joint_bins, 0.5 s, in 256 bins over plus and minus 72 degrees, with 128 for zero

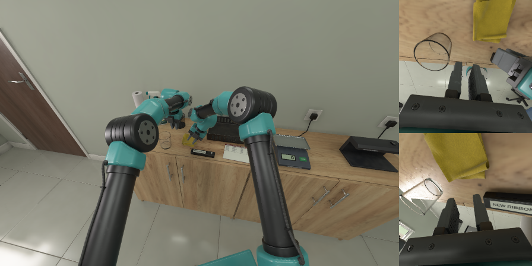R joints -6 50 83 12 36 27, 730 -138 78, 18 46 -87, -49 -72 -49, 27. L joints -26 65 53 -19 70 5, 774 -48 166, 3 -3 -100, -48 -88 1, 15. Camera 52 -20 711, 74 -18 -65, -24 -97 0

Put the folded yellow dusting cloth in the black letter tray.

121 126 141 75 114 220 115 131 115 147 127 122 134 41
